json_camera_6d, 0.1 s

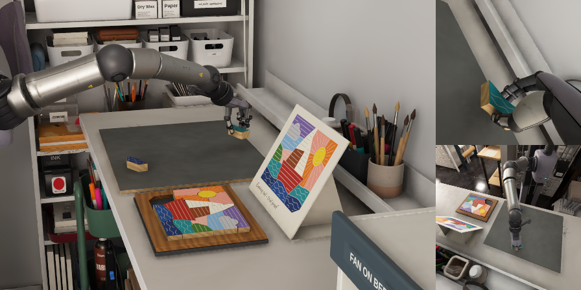R 55 -47 2021, 7 92 39, 80 -29 53, 22, tips 13 21 104, 20 56 106, 6 57 105, -8 34 49. Base. Camera 675, 0 -95 -32
{"arm": {"position": [0.055, -0.047, 2.021], "rotation": [-0.598, -0.270, 0.755, 0.799, -0.285, 0.530], "gripper": 0.022, "thumb": [0.013, 0.021, 0.104], "index": [0.020, 0.056, 0.106], "middle": [0.006, 0.057, 0.105], "ring": [-0.008, 0.034, 0.049]}, "base": [0.000, 0.000, 0.000]}

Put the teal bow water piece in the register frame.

{"arm": {"position": [0.051, -0.033, 1.969], "rotation": [-0.211, -0.349, 0.913, 0.974, -0.155, 0.166], "gripper": 0.008, "thumb": [0.014, 0.033, 0.101], "index": [0.019, 0.049, 0.104], "middle": [0.005, 0.052, 0.104], "ring": [-0.008, 0.035, 0.047]}, "base": [0.000, 0.000, 0.000]}
